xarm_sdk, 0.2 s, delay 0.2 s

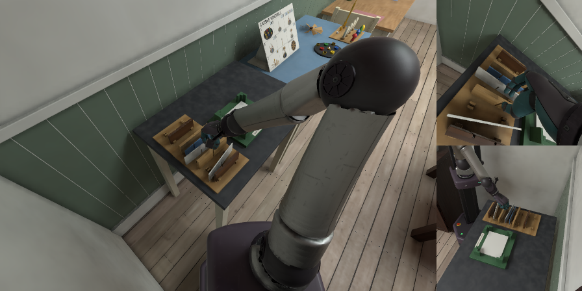R 475 160 102, 0 0 -100, 72 69 0, 19, tips 15 30 124, 24 64 125, 7 64 125, -10 40 66, -21 39 59. Camera 16 151 731, 58 -2 -81, -4 -100 0
arm.set_servo_cartesian([474.8, 160.4, 101.7, -179.8, -0.2, 134.0])
arm.set_gripper_position(169)
arm.move_thumb(15.1, 30.0, 124.0)
arm.move_index(23.7, 64.1, 125.2)
arm.move_middle(6.5, 64.1, 125.2)
arm.move_ring(-9.7, 40.4, 65.7)
arm.move_little(-21.0, 39.2, 59.2)

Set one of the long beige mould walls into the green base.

arm.set_servo_cartesian([474.7, 162.1, 97.5, -180.1, -0.2, 135.1])
arm.set_gripper_position(186)
arm.move_thumb(15.1, 28.4, 123.8)
arm.move_index(23.7, 64.9, 125.1)
arm.move_middle(6.5, 64.9, 125.1)
arm.move_ring(-9.7, 40.4, 66.6)
arm.move_little(-21.5, 39.2, 59.6)
